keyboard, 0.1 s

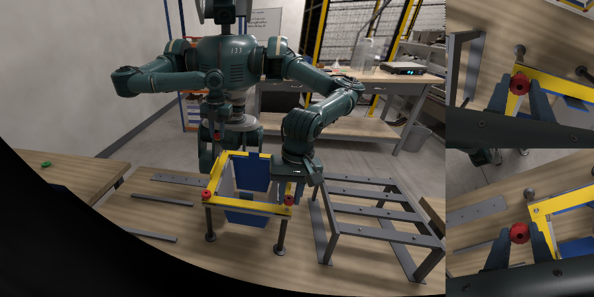R -34 357 696, -1 100 0, 95 1 -32, 27. L 158 389 384, 0 100 -1, -99 0 14, 28. Base. Camera 613, -2 52 86, 100 4 0

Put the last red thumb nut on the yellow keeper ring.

R> d8 f9 s2 q3 x27 L> x27
